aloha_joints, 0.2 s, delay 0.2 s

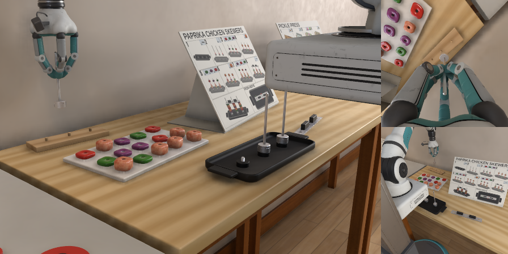R joints -21 53 62 0 64 36, 705 253 177, 1 0 -100, 97 -26 1, 1, tips 0 -9 145, 8 -3 145, 5 7 145, -5 7 145, -8 -3 145. Torso joints 780. Base. Camera -162 807 334, 61 -74 -29, -77 -63 0
[-0.372, 0.927, 1.084, 0.001, 1.122, 0.633, 0.01, 0.000, -0.009, 0.145, 0.008, -0.003, 0.145, 0.005, 0.007, 0.145, -0.005, 0.007, 0.145, -0.008, -0.003, 0.145, 0.780, 0.000, 0.000, 0.000]

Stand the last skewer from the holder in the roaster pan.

[-0.374, 0.926, 1.087, 0.000, 1.121, 0.636, 0.00, 0.000, -0.002, 0.141, -0.002, 0.000, 0.139, -0.001, -0.002, 0.139, 0.002, -0.002, 0.139, 0.002, 0.000, 0.139, 0.780, -0.004, 0.004, 0.000]
